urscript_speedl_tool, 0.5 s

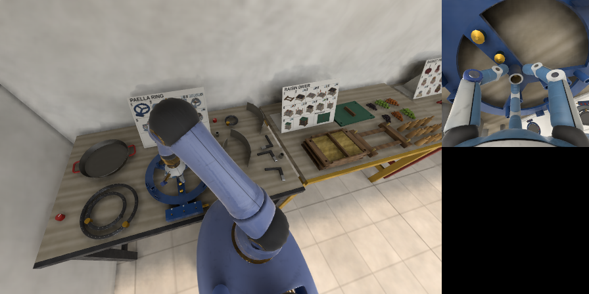R -217 757 369, -6 100 7, -61 -9 79, 30, tips 0 -23 146, 20 12 146, -21 12 147. Base. Camera 808, 0 81 59, 100 0 0

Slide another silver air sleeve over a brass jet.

speedl(in_tool([-0.008, 0.006, -0.019, 0.00, 0.00, 0.00]), a=5)
rq_move(195)
set_thumb([0.000, 0.000, 0.000])
set_index([0.000, 0.000, 0.000])
set_middle([0.000, 0.000, 0.000])
set_base([0.000, 0.000, 0.000])
